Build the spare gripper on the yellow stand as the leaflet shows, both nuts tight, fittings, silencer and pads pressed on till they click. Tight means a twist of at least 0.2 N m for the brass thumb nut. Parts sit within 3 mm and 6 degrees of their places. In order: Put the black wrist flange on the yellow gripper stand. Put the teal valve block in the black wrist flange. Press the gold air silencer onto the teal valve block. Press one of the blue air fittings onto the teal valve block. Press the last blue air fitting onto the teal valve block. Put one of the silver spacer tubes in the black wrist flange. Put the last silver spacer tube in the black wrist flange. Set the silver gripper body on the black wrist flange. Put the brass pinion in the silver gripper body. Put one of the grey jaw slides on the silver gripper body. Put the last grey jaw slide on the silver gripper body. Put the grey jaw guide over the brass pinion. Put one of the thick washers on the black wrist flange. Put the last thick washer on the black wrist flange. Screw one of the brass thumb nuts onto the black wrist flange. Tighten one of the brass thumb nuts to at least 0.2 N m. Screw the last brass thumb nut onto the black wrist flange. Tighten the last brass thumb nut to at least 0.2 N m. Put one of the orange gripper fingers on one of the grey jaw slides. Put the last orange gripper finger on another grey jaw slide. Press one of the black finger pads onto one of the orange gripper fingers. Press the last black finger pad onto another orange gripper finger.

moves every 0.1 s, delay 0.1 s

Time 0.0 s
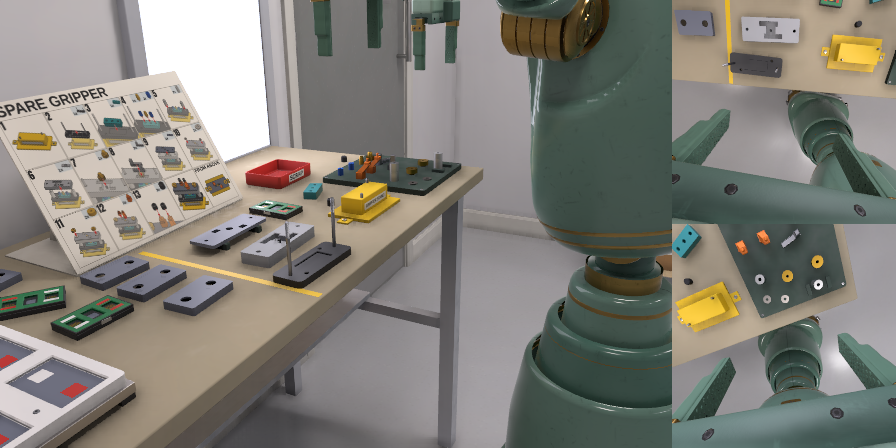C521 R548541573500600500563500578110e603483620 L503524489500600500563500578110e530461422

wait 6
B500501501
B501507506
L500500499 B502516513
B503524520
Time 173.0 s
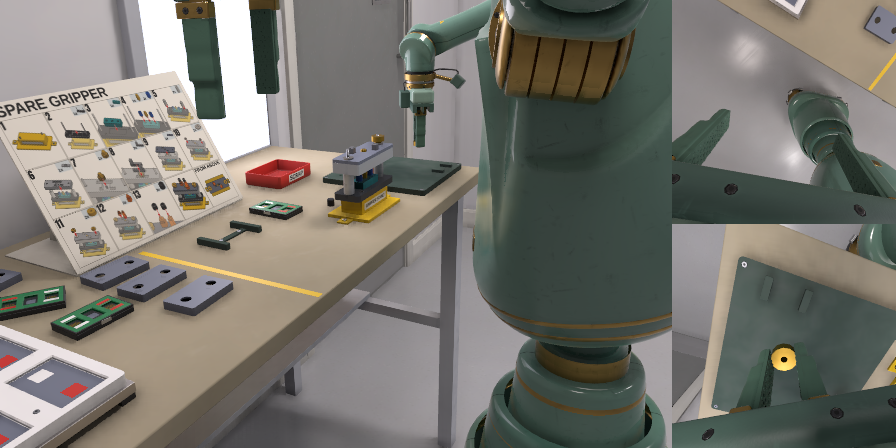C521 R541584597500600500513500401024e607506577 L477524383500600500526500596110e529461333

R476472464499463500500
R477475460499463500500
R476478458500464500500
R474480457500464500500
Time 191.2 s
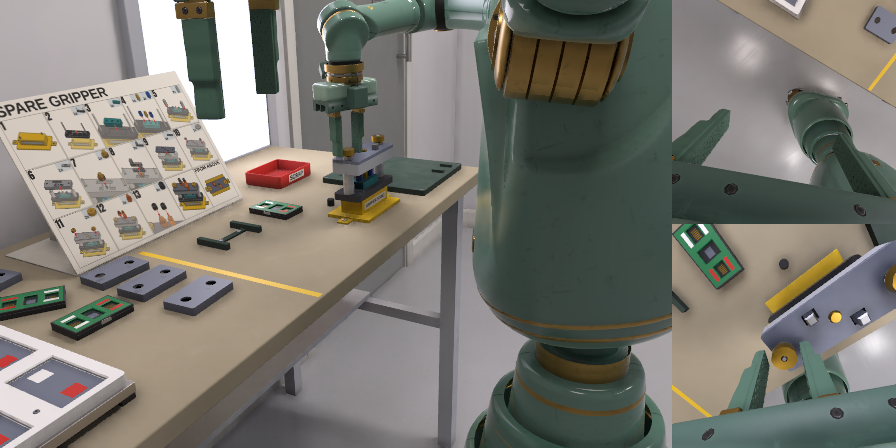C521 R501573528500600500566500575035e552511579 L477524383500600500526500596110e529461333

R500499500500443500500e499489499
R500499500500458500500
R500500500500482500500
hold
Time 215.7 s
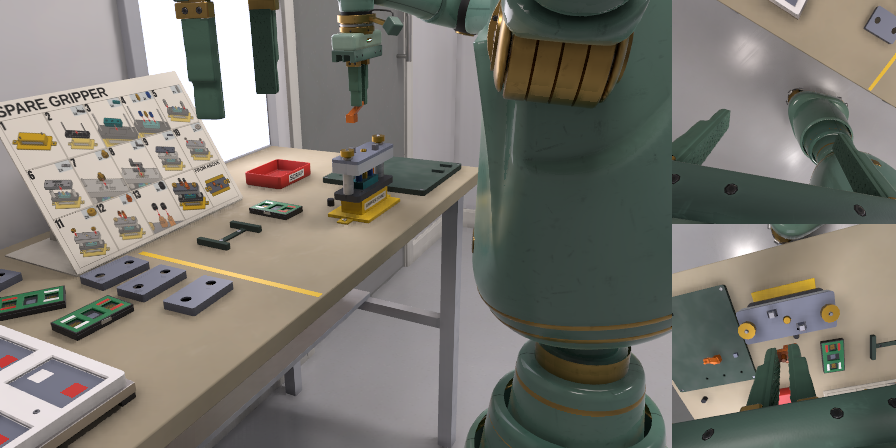C521 R507554543500600501450501413011e565516582 L477524383500600500526500596110e529461333

R500513494
R501512499
R501510500
R501506500
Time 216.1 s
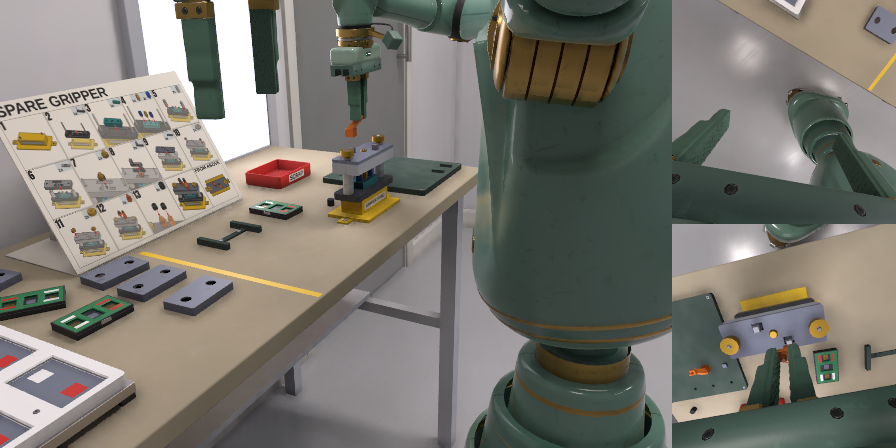C521 R507561539500600500450500413011e563519582 L477524383500600500526500596110e529461333

hold
hold
hold
hold
R501501500501501500500
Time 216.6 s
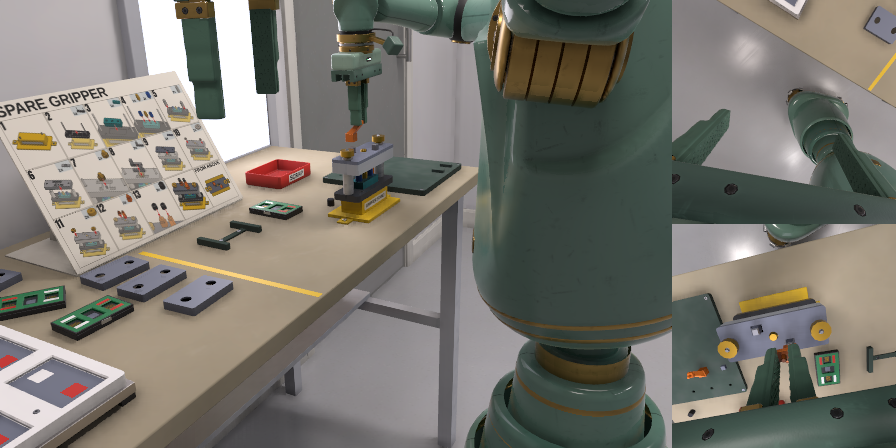C521 R507562539500600500450500413011e564519582 L477524383500600500526500596110e529461333

R501503500
R501505500500501500500
R501505500
R501504500
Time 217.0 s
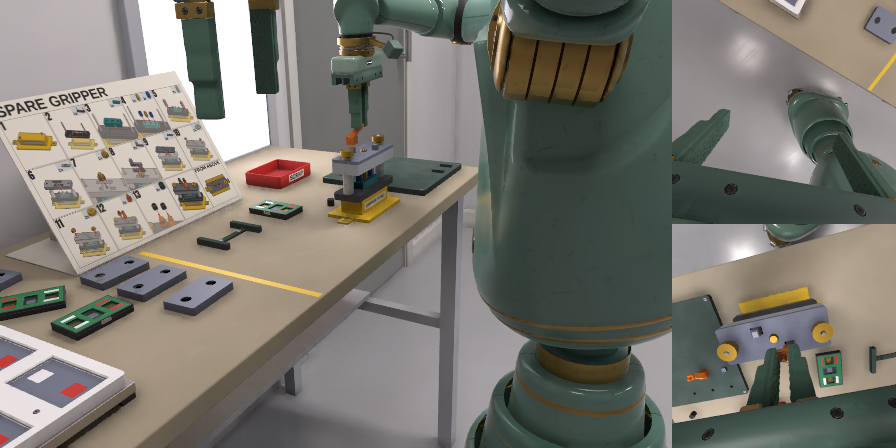C521 R507564539500600500449500414011e564520582 L477524383500600500526500596110e529461333

R500503500
R500503500
R500503500
R500504501
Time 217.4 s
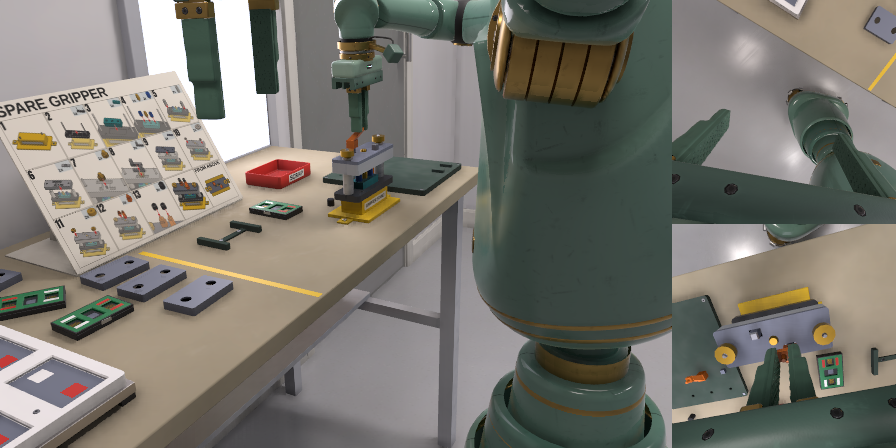C521 R507565539500600500449500414011e564521582 L477524383500600500526500596110e529461333

R501504500
R501505499
R500504499
R500503499
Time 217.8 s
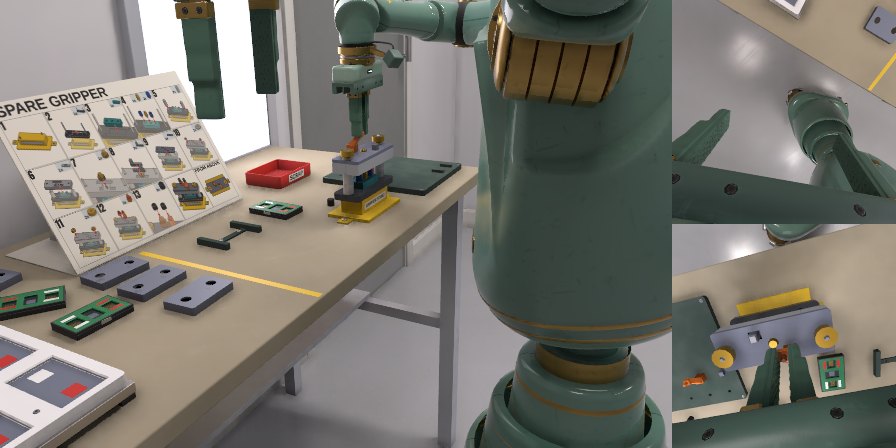C521 R507567539500600500449500414011e564521582 L477524383500600500526500596110e529461333

hold
hold
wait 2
R500501500500500500515
R500501500500500500506
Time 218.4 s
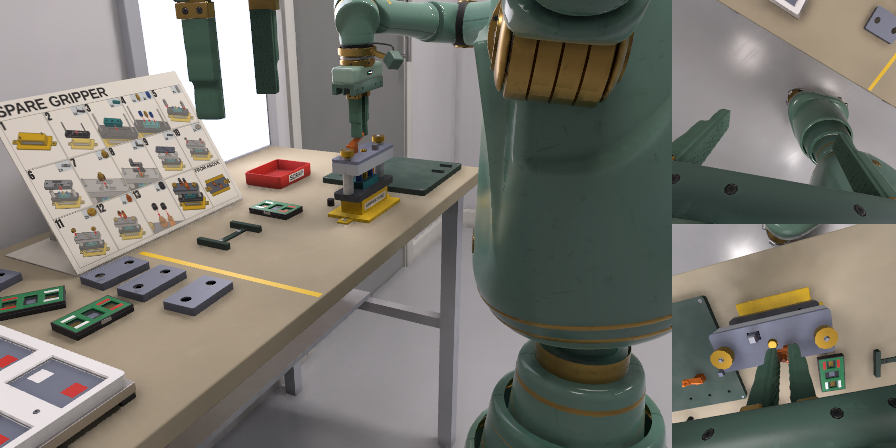C521 R507567538500600501449500414011e564522582 L477524383500600500526500596110e529461333

hold
hold
hold
hold
R501499500
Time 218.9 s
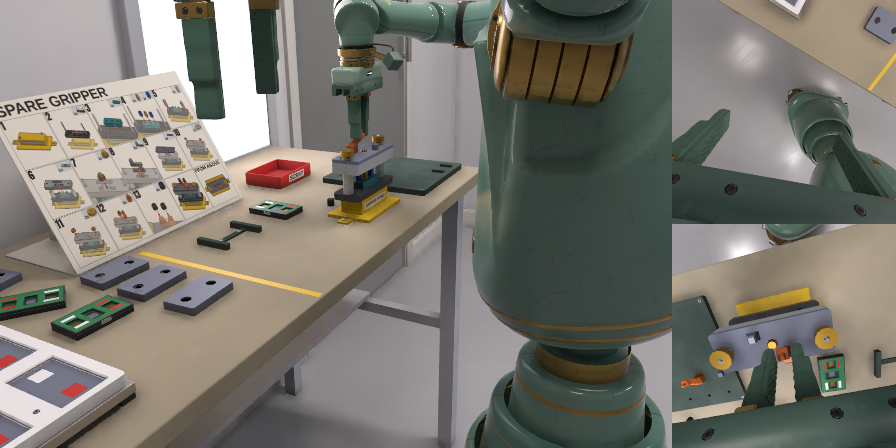C521 R507568539500600501449500414017e564522581 L477524383500600500526500596110e529461333

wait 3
R500492500
R500483502
R503480513
R506482526500499500500
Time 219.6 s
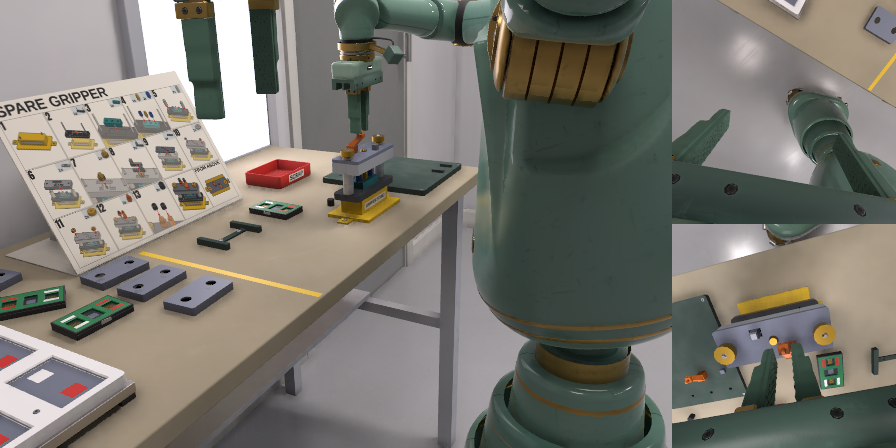C521 R507563540500600501449500414017e566519582 L477524383500600500526500596110e529461333

R510492538
R512504547500499500508
R513512550
R513516548
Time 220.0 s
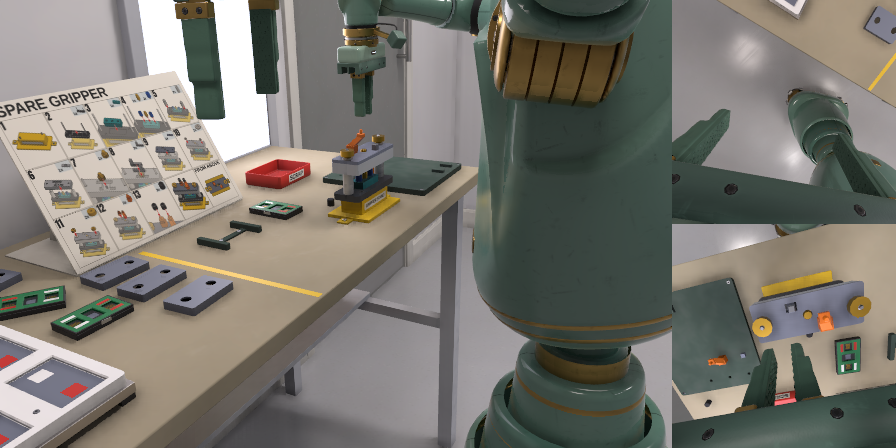C521 R511561558500600500450500413025e580516583 L477524383500600500526500596110e529461333

R512519546
R511523544500499500500
R511526543
R511528543
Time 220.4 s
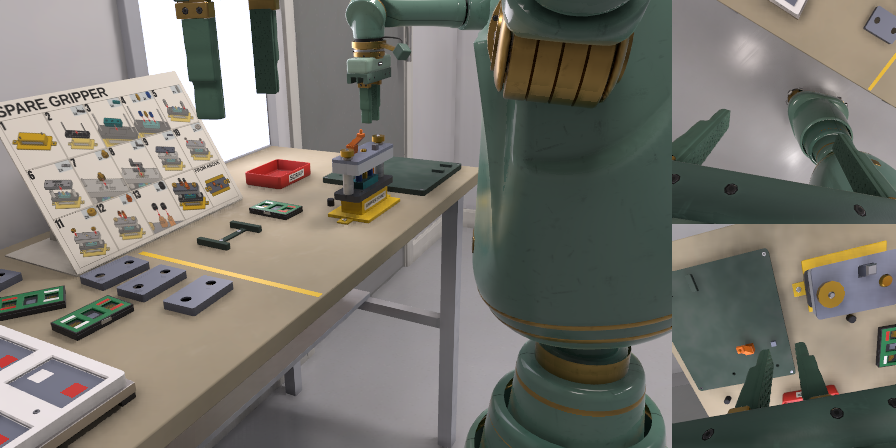C521 R515571578500600499451499413025e588516582 L477524383500600500526500596110e529461333

R511528538
R509527530501499500500
R506523519
R502518510
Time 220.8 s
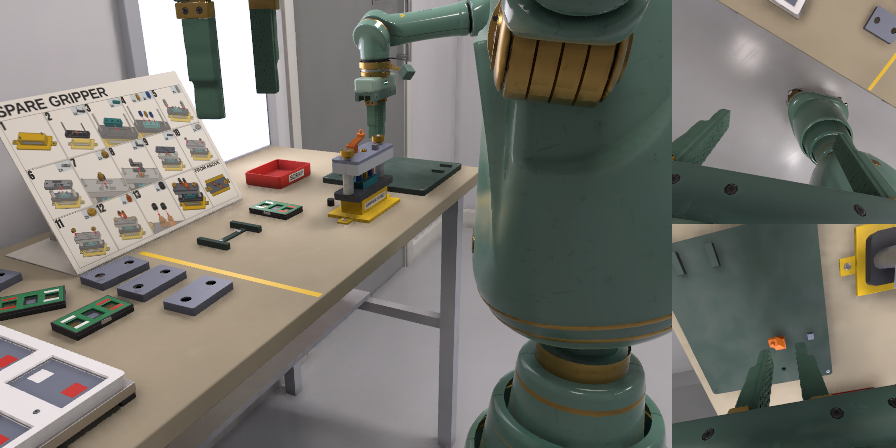C521 R519581592500600499451500413025e590516582 L477524383500600500526500596110e529461333

R500510504
hold
hold
hold
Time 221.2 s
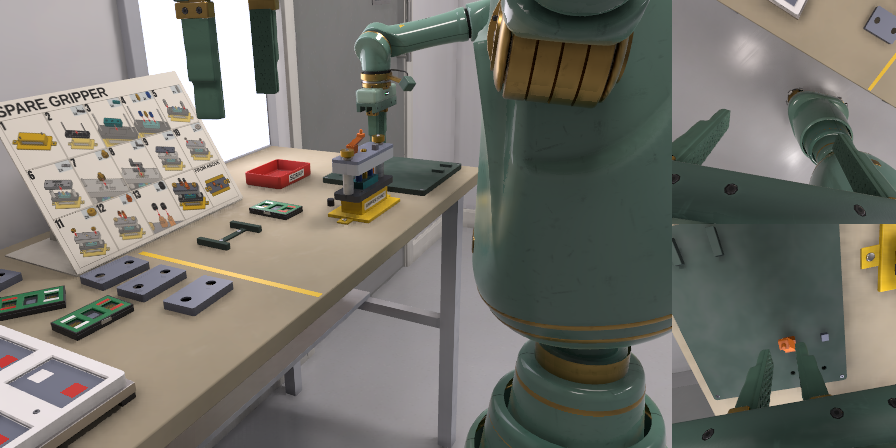C521 R519586595500600500452500413025e589517582 L477524383500600500526500596110e529461333

R500507500500502500500
R500513500500503500500
R499515500
R499513501
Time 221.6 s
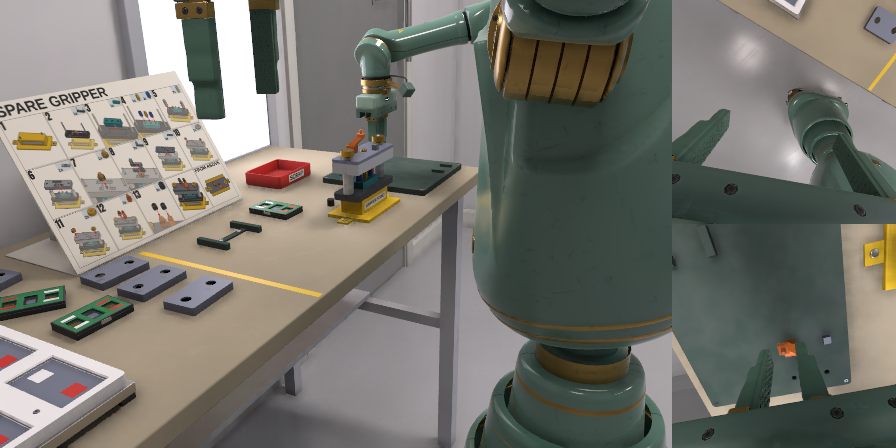C521 R519591595500600500449500414025e588518582 L477524383500600500526500596110e529461333

R500510501
R501506500
R500503500
hold
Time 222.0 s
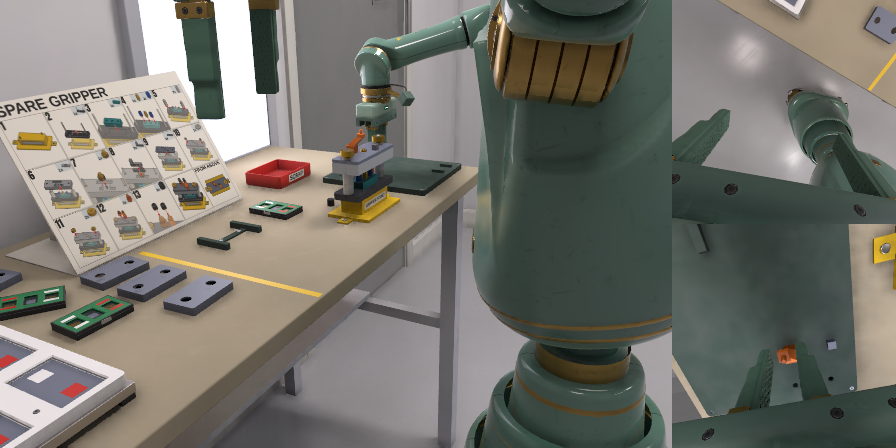C521 R519594595500600500449500414025e587519582 L477524383500600500526500596110e529461333

hold
R501499500500500500482
hold
hold
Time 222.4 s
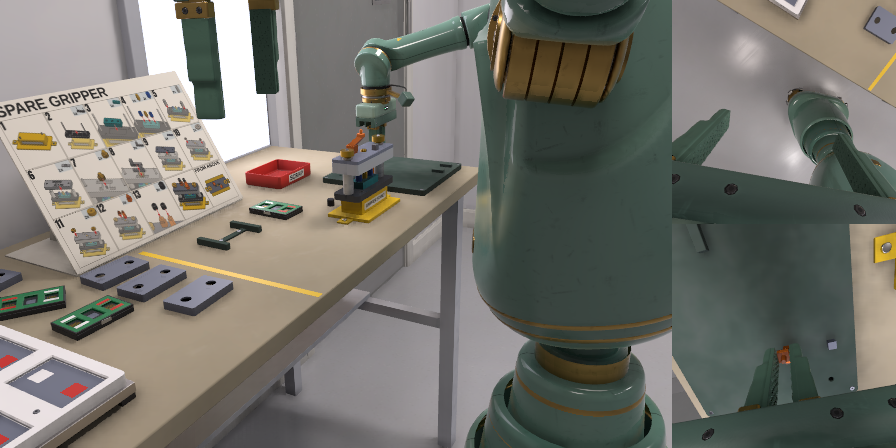C521 R519594595500600500449500414012e587519582 L477524383500600500526500596110e529461333

hold
hold
hold
R500491500
R500481500500499500500
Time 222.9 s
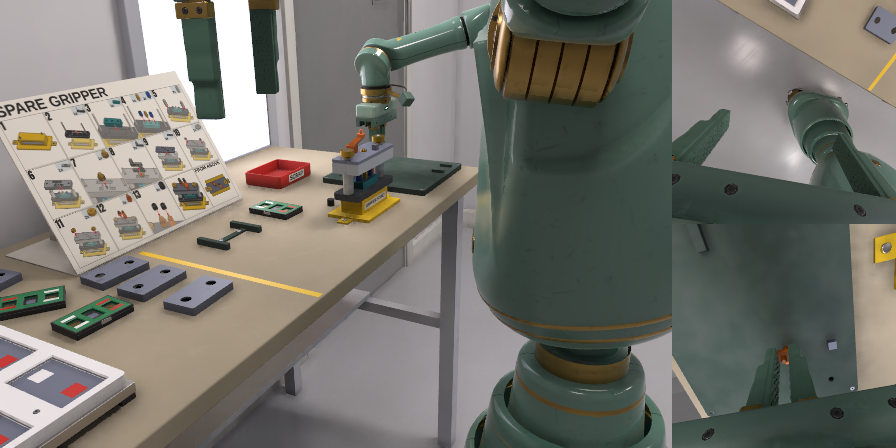C521 R519594595500600500449500414012e587519582 L477524383500600500526500596110e529461333

R499469496500492500500
R498461491500482500500
R498463487500471500500
R498470482500463500500
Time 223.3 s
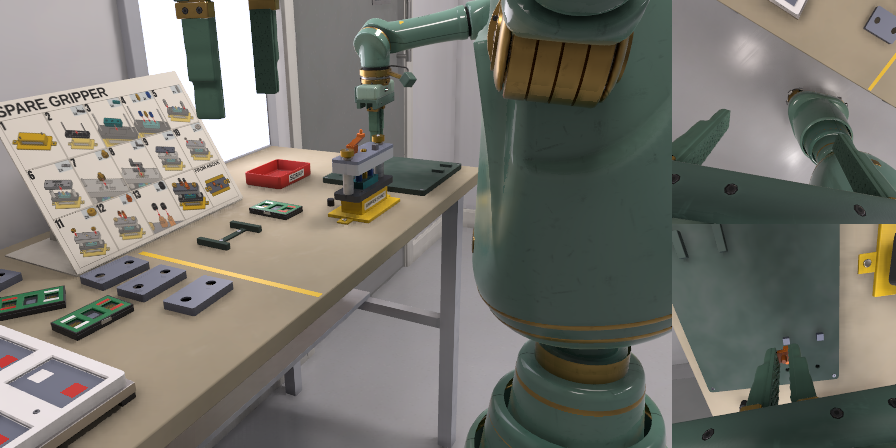C521 R518580593500600500467500406012e590516582 L477524383500600500526500596110e529461333

R497474479500460500500
R496476478499460500500
R496479477499459499500
R495481476500459500500
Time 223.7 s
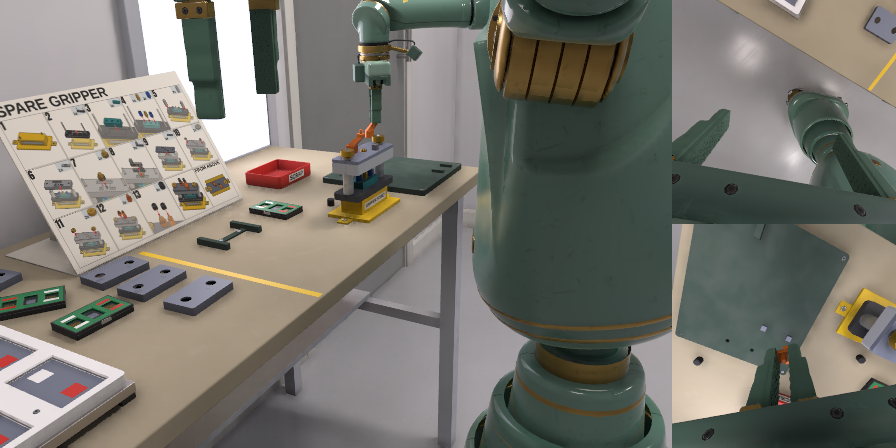C521 R517568584499600500527500404012e590515582 L477524383500600500526500596110e529461333

R495483475500460500500
R495484474499460500500
R495485474499459500500
R495487474499459500500
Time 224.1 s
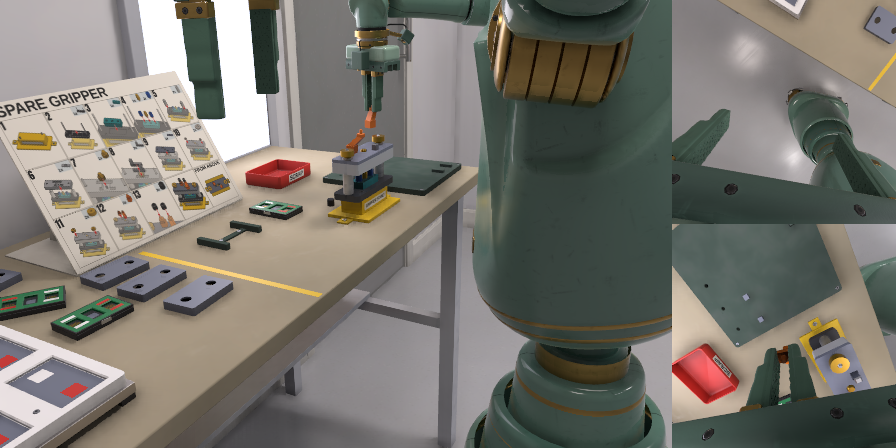C521 R515562574499600500573501432012e587515582 L477524383500600500526500596110e529461333

R495489474500459500500e487498502
R496491475500460500500e487497501
R496491476499460499500
R497493476499459499500
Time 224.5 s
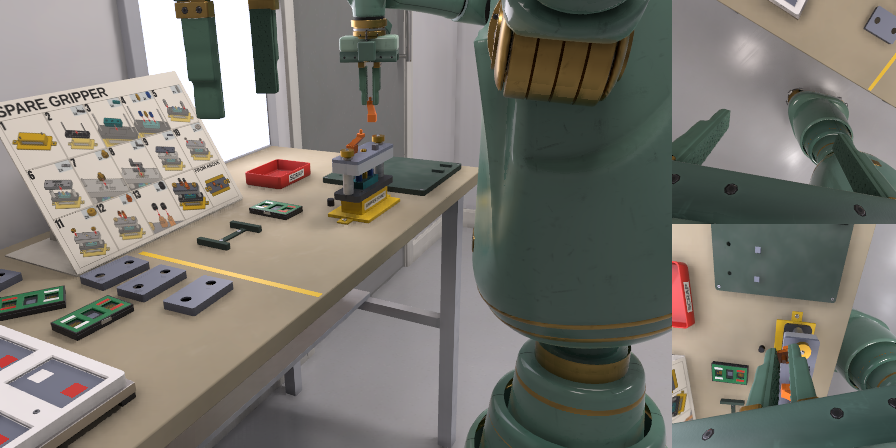C521 R513556561500600499600500495012e581515583 L477524383500600500526500596110e529461333

R496494476500459500500
R496496476500460500500
R496499478499460500500
R497502481499462500500
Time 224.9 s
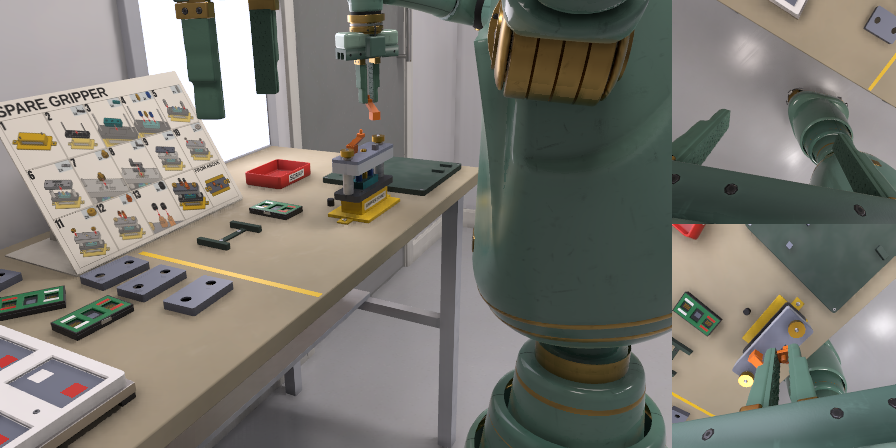C521 R512554550501600499584500555012e574515583 L477524383500600500526500596110e529461333

R498505485500468500500
R498508488500476500500
R499510493499487500500
R500512498499496500500
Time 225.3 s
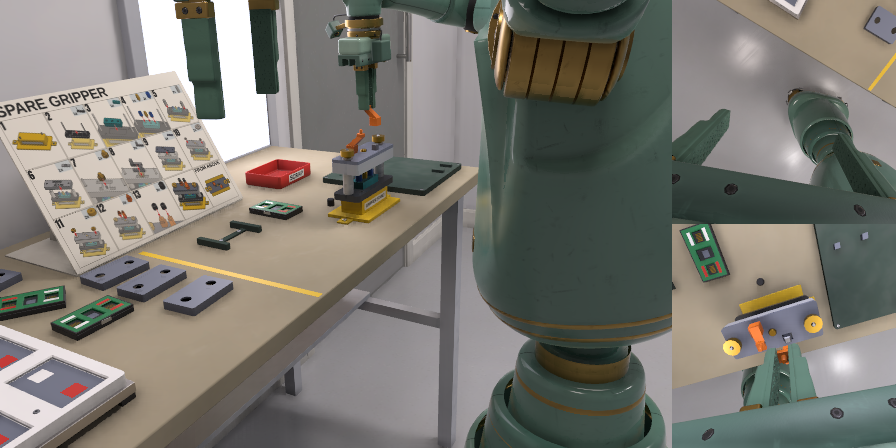C521 R511556545501600500554500584012e571515583 L477524383500600500526500596110e529461333

R500511500500499500500
R500509500
R500504500
hold
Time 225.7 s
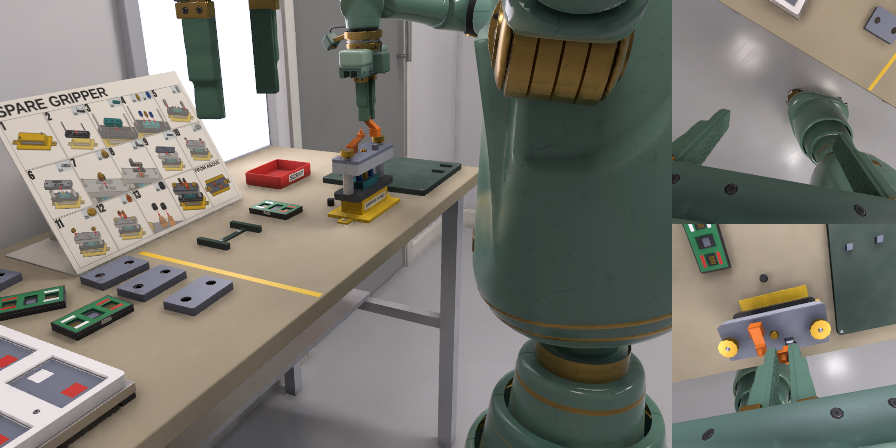C521 R511562544501600499551500586012e571517583 L477524383500600500526500596110e529461333

hold
R501500501
R500502501
R500503500
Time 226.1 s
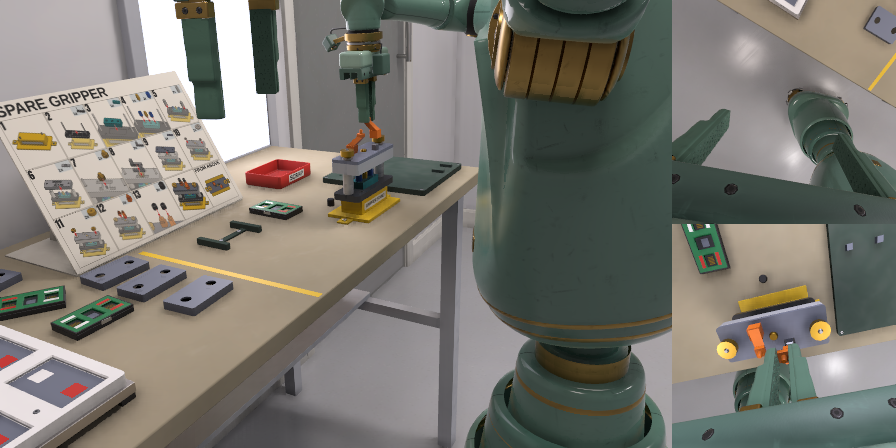C521 R511562544501600499551500586012e571517583 L477524383500600500526500596110e529461333

R500504499
R501505499
R501504499
R500503500
